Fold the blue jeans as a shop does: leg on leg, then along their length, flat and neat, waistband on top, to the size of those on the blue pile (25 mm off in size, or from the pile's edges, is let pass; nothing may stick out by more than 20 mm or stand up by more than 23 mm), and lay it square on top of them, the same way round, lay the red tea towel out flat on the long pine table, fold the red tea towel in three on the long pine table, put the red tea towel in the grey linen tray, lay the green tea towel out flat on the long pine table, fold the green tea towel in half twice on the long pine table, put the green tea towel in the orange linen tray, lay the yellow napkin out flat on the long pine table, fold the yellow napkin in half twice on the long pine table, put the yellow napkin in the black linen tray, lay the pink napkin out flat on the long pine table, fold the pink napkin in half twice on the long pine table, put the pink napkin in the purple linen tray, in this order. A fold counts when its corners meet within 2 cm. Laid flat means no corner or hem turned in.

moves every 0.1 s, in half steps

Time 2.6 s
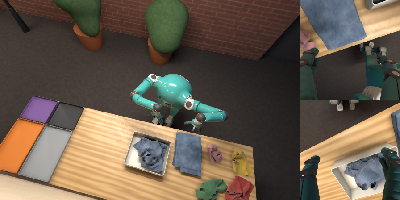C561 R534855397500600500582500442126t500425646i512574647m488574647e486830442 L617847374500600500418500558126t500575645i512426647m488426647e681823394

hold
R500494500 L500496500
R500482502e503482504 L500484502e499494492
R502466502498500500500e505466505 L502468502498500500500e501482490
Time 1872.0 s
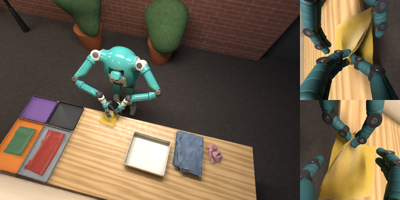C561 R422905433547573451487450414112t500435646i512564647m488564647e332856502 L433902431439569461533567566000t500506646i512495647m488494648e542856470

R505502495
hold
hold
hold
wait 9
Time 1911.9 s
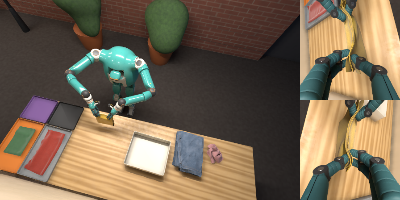C561 R399865409537578450500447415000t500491647i512506648m488507647e328823495 L426864403445579472537553576000t500510647i512493648m488494647e524828453

B500487500
B500484500
B500482500
B500479500
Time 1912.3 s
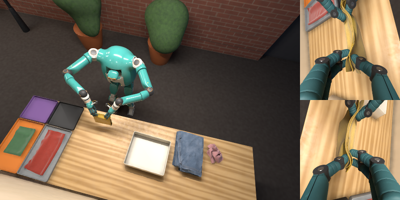C561 R393865411537578450500447415000t500491647i512506648m488507647e322823496 L420864404445579472537553576000t500510647i512493648m488494647e518828455

B500476500
B500474500
B500472500
B500469500
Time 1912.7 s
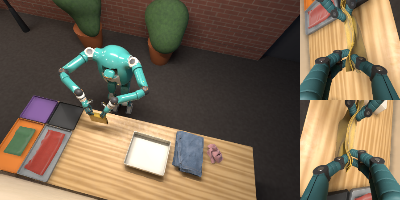C561 R382865413537578450500447415000t500491647i512506648m488507647e311823499 L409864407445579472537553576000t500510647i512493648m488494647e507828457

B500467500
B500466500
B500465500
B500463501
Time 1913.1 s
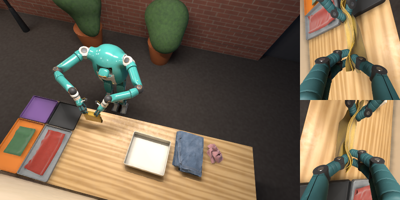C561 R367865416537578450500447415000t500491647i512506648m488507647e297823502 L395864410445579472537553576000t500510647i512493648m488494647e492828461

B501462501
B501461500
B500461500
B500461500
